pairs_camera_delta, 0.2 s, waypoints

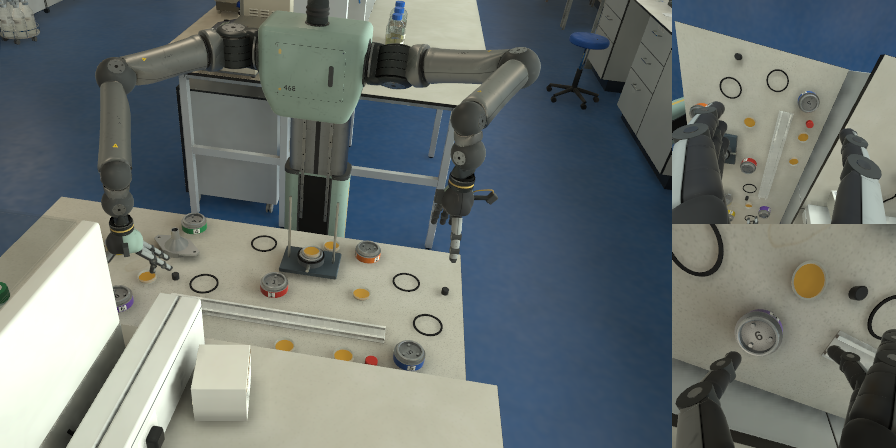R -566 133 1580, -8 81 59, 92 -16 35, 101, tips 0 -60 145, 23 103 129, 0 58 147, -23 103 129. L 277 31 1420, -8 81 58, 1 58 -81, 126, tips 0 76 145, 23 -74 147, 0 -74 147, -23 -74 147. Base. Camera 1162, 7 -81 -58

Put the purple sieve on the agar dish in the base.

R: position x=-32 y=+21 z=+1 rotation rx=-0.3 ry=+0.4 rz=+0.7 grip=+1 thumb thumb_x=+0 thumb_y=-1 thumb_z=+0 index index_x=+0 index_y=+0 index_z=+0 middle middle_x=+0 middle_y=+0 middle_z=+0 ring ring_x=+0 ring_y=+0 ring_z=+0 | L: position x=+0 y=+0 z=+0 rotation rx=+0.0 ry=-0.1 rz=+0.1 | base forward=+0 left=+0 turn_left=+0.0
